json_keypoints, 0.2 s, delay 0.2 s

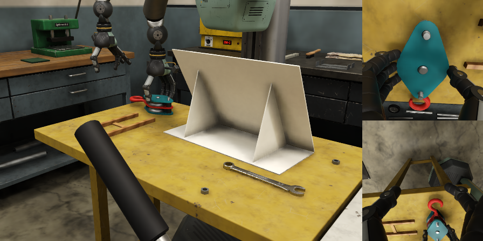R 461 -299 1002, 0 0 -100, -94 -33 0, 72, tips 0 -46 145, 23 103 129, 0 44 147, -23 102 129. L 334 -60 918, 0 0 -100, 93 36 0, 80, tips 0 49 145, 23 -42 146, 0 -48 147, -23 -43 146. Base. Camera 864 1139 1263, -44 -84 -32, -89 46 0
{"right": {"points": [461.1, -298.8, 1122.3, 504.7, -283.6, 1002.4, 417.9, -314.1, 1002.3], "thumb": [0.0, -45.8, 145.0], "index": [23.0, 102.7, 129.2], "middle": [0.0, 43.9, 146.6], "ring": [-23.0, 102.3, 129.4]}, "left": {"points": [334.2, -59.9, 1038.3, 381.0, -42.5, 918.3, 287.7, -78.1, 918.4], "thumb": [0.0, 49.3, 144.8], "index": [23.0, -42.3, 146.4], "middle": [0.0, -48.2, 146.8], "ring": [-23.0, -42.8, 146.5]}, "base": [0.0, 0.0, 0.000]}

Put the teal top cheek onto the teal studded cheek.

{"right": {"points": [461.2, -299.1, 1122.2, 504.8, -283.8, 1002.2, 417.9, -314.3, 1002.2], "thumb": [0.0, -45.9, 144.9], "index": [23.0, 102.3, 129.3], "ring": [-23.0, 102.6, 129.6]}, "left": {"points": [334.3, -60.3, 1036.7, 384.0, -41.9, 916.7, 284.8, -79.7, 916.7], "thumb": [0.0, 53.8, 144.7], "index": [23.0, -47.1, 146.6], "middle": [0.0, -52.9, 146.9], "ring": [-23.0, -47.5, 146.7]}}
